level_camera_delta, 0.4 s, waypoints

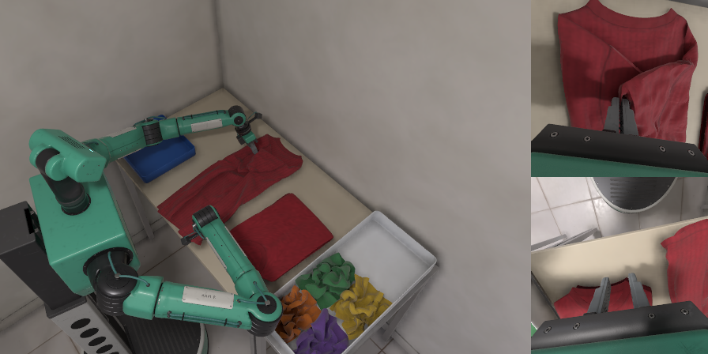R -182 1421 783, 7 100 5, -64 0 77, 30. L -50 1502 1319, 36 92 -15, 41 -30 -86, 3. Base. Camera 1543, 0 79 61, 100 0 0

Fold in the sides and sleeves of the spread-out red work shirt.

R500500500 L504491492503500501499 B500500500
